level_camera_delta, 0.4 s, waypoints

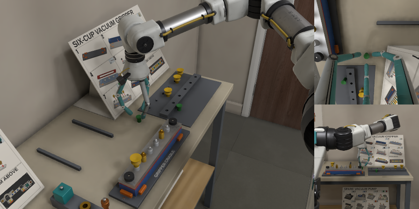R -75 622 815, 0 100 0, -52 0 85, 40, tips 0 -27 199, 23 13 199, -23 13 199. Base. Camera 659, -1 59 81, 100 2 0

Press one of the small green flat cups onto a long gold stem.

R498520499500500500487t500506499i492495498m509495498 B500500500
